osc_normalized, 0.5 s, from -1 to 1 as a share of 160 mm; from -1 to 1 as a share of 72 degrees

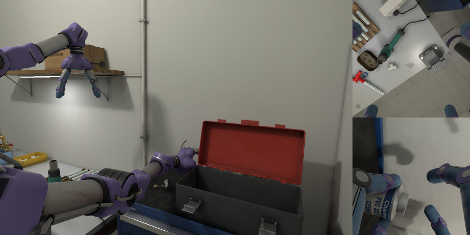R 992 -295 1055, 84 -53 -16, -14 -48 87, 65, tips 0 -37 179, 48 0 178, 0 48 179, -64 3 179. L 736 258 1389, 0 0 -100, 0 -100 0, 195, tips 0 110 179, 110 0 179, 0 -110 179, -110 0 179. Camera -38 -531 1433, 92 35 -15, 36 -93 1

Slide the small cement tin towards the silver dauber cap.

[-0.258, 0.318, 0.040, 0.029, -0.017, -0.079, 0.36, 0.000, 0.000, 0.000, 0.000, 0.000, 0.000, 0.000, 0.000, 0.000, 0.000, 0.000, 0.000, 0.000, 0.000, 0.000, 0.000, 0.000, 0.000, -1.00, 0.000, 0.000, 0.000, 0.000, 0.000, 0.000, 0.000, 0.000, 0.000, 0.000, 0.000, 0.000]
